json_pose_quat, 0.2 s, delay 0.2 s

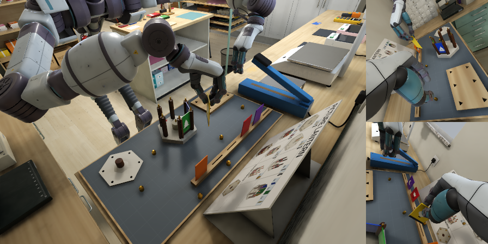R 818 -16 235, 7 5 -100, 65 75 8, 0, tips 22 48 152, 29 66 154, 5 65 154. L 739 287 204, 0 -1 -100, -27 96 -1, 27, tips 22 -34 153, 30 -81 154, 6 -81 154. Base. Camera 1161 -437 610, -57 49 -66, 70 71 -7
{"right": {"position": [0.818, -0.016, 0.235], "rotation": [0.022, 0.350, 0.936, 0.037], "gripper": 0.000, "thumb": [0.022, 0.048, 0.152], "index": [0.029, 0.066, 0.154], "middle": [0.005, 0.065, 0.154]}, "left": {"position": [0.739, 0.287, 0.204], "rotation": [0.001, 0.135, -0.991, 0.003], "gripper": 0.027, "thumb": [0.022, -0.034, 0.153], "index": [0.030, -0.081, 0.154], "middle": [0.006, -0.081, 0.154]}, "base": [0.000, 0.000, 0.000]}

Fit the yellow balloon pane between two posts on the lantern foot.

{"right": {"position": [0.787, -0.034, 0.254], "rotation": [0.011, 0.200, 0.979, 0.038], "thumb": [0.024, 0.066, 0.146], "index": [0.029, 0.054, 0.149], "middle": [0.006, 0.058, 0.151]}, "left": {"position": [0.739, 0.286, 0.204], "index": [0.030, -0.082, 0.154]}}
